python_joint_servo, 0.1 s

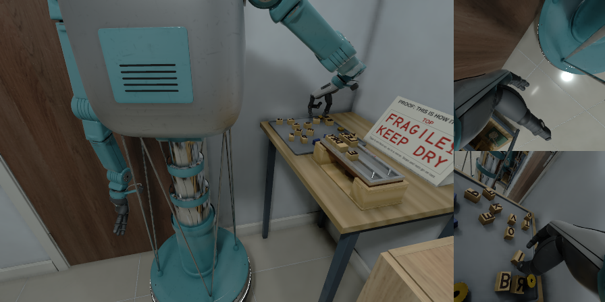R joints 25 49 -8 42 84 -89 -116, 359 -515 852, 0 0 -100, 19 98 0, 22, tips 15 21 124, 15 73 126, 6 43 74. L joints -9 5 -9 24 -6 -31 28, -74 279 542, -82 -3 -57, -54 -29 79, 96, tips 15 12 123, 21 -106 124, 4 -106 125. Torso joints 418. Base. Camera -648 -204 1268, 85 8 -52, 8 -100 -3
right.servo_j([0.439, 0.849, -0.137, 0.727, 1.475, -1.556, -2.018])
right.gripper.move(0.022)
right.move_thumb(0.015, 0.021, 0.124)
right.move_index(0.015, 0.073, 0.126)
right.move_middle(0.006, 0.043, 0.074)
left.servo_j([-0.166, 0.079, -0.154, 0.417, -0.108, -0.547, 0.492])
left.gripper.move(0.096)
left.move_thumb(0.015, 0.012, 0.123)
left.move_index(0.021, -0.106, 0.124)
left.move_middle(0.004, -0.106, 0.125)
torso.move(0.418)
base.move(0.000, 0.000, 0.000)

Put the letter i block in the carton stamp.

right.servo_j([0.462, 0.838, -0.147, 0.680, 1.464, -1.550, -2.048])
right.move_middle(0.006, 0.043, 0.075)
